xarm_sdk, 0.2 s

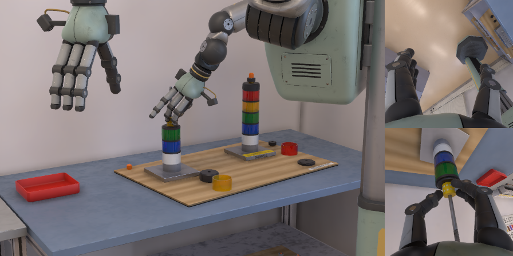R 547 -306 187, 53 4 -85, 9 99 10, 25, tips 0 -21 145, 23 13 144, 0 22 146, -23 78 145. L 338 446 405, 0 0 -100, 0 -100 0, 126, tips 0 76 145, 23 -74 147, 0 -74 147, -23 -74 147. Base. Camera -246 1357 608, 39 -89 -24, -92 -40 0
right.set_servo_cartesian([546.5, -306.0, 187.0, 173.0, 31.5, 171.2])
right.set_gripper_position(170)
right.move_thumb(0.0, -21.0, 144.7)
right.move_index(23.0, 12.9, 144.4)
right.move_middle(0.0, 21.9, 146.4)
right.move_ring(-23.0, 78.3, 145.2)
left.set_servo_cartesian([338.2, 445.9, 405.5, 179.9, 0.1, 0.0])
left.set_gripper_position(850)
left.move_thumb(0.0, 75.7, 144.9)
left.move_index(23.0, -74.1, 146.5)
left.move_middle(0.0, -74.1, 146.5)
left.move_ring(-23.0, -74.1, 146.5)
base.move(0.0, 0.0, 0.0)

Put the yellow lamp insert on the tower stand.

right.set_servo_cartesian([544.7, -306.2, 188.2, 173.0, 31.5, 171.2])
right.set_gripper_position(264)
right.move_thumb(0.0, -30.0, 144.7)
right.move_index(23.0, 25.9, 145.4)
right.move_middle(0.0, 29.9, 146.4)
right.move_ring(-23.0, 91.3, 138.2)
left.set_servo_cartesian([338.3, 445.8, 405.5, 179.9, 0.1, 0.0])
base.move(-0.1, 0.0, 0.0)
